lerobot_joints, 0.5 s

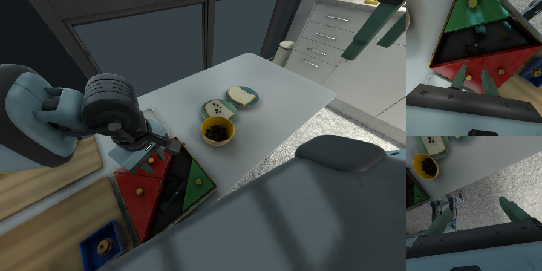R joints 57 118 6 113 127 -105 24, 323 -447 332, 0 0 -100, 0 -100 0, 110. L joints 131 18 -95 113 -84 84 -55, 410 14 92, -1 -1 -100, -51 86 -1, 34. Torso joints 300. Base. Camera 211 -33 440, 52 -26 -81, -45 -89 0
{"right_j1.pos": 56.9, "right_j2.pos": 118.3, "right_j3.pos": 5.6, "right_j4.pos": 113.4, "right_j5.pos": 127.4, "right_j6.pos": -104.8, "right_j7.pos": 24.0, "right_grip.pos": 100, "left_j1.pos": 131.0, "left_j2.pos": 17.7, "left_j3.pos": -94.5, "left_j4.pos": 112.5, "left_j5.pos": -84.0, "left_j6.pos": 84.4, "left_j7.pos": -55.2, "left_grip.pos": 31, "t1.pos": 300.2, "forward.pos": 0.0, "left.pos": 0.0, "turn_left.pos": 0.0}

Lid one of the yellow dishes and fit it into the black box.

{"right_j1.pos": 56.9, "right_j2.pos": 118.7, "right_j3.pos": 6.0, "right_j4.pos": 113.0, "right_j5.pos": 127.7, "right_j6.pos": -105.1, "right_j7.pos": 23.7, "right_grip.pos": 100, "left_j1.pos": 132.7, "left_j2.pos": 25.1, "left_j3.pos": -96.7, "left_j4.pos": 108.6, "left_j5.pos": -83.3, "left_j6.pos": 84.1, "left_j7.pos": -26.1, "left_grip.pos": 31, "t1.pos": 296.3, "forward.pos": 0.0, "left.pos": 0.0, "turn_left.pos": 0.0}
